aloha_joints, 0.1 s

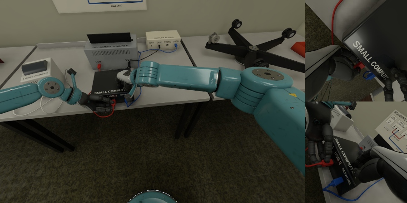R joints 90 8 -92 83 42 -44 48, 583 123 80, 17 17 -97, 69 68 24, 18, tips 16 55 117, 21 88 125, 5 88 126. L joints 81 61 -88 101 106 -45 129, 530 180 54, 24 -94 -24, 6 -23 97, 4, tips 18 -53 119, 26 -72 125, 4 -71 124. Torso joints 199. Base. Head 0 52. Camera 188 -1 494, 62 0 -79, 0 -100 0
[1.410, 1.071, -1.539, 1.764, 1.850, -0.787, 2.259, 0.04, 0.018, -0.053, 0.119, 0.026, -0.072, 0.125, 0.004, -0.071, 0.124, 1.568, 0.135, -1.602, 1.447, 0.738, -0.773, 0.834, 0.19, 0.016, 0.055, 0.117, 0.021, 0.088, 0.125, 0.005, 0.088, 0.126, 0.199, 0.000, 0.000, 0.000, 0.001, 0.908]

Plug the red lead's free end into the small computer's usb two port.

[1.410, 1.057, -1.530, 1.732, 1.866, -0.797, 2.240, 0.00, 0.020, -0.074, 0.106, 0.024, -0.058, 0.122, 0.005, -0.057, 0.118, 1.558, 0.119, -1.612, 1.414, 0.745, -0.764, 0.822, 0.23, 0.016, 0.051, 0.119, 0.021, 0.088, 0.125, 0.005, 0.088, 0.126, 0.198, 0.000, 0.000, 0.000, 0.000, 0.908]
